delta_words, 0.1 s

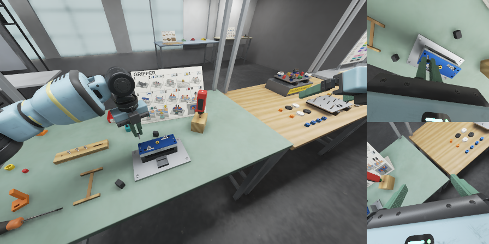R 423 174 327, 10 70 71, 99 0 -15, 110. L -182 346 345, 1 100 0, 79 0 61, 10. Base. Head 0 40. Camera 489, 0 64 76, 100 0 0

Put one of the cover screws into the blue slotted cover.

R right 0 L right 50 up 8 away 3 cw 6 tipright 1 close 10 B500500500 E501500
